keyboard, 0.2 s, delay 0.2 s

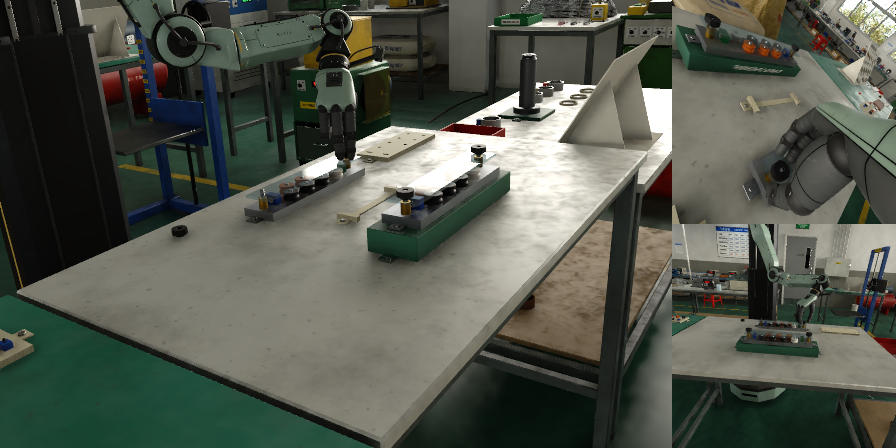R -2 375 1372, 0 100 0, -6 0 -100, 40, tips 19 27 148, 30 86 150, 8 85 150, -13 48 79. Base. Camera 435, -2 37 93, 100 6 0

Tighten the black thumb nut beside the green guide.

> q18 x1
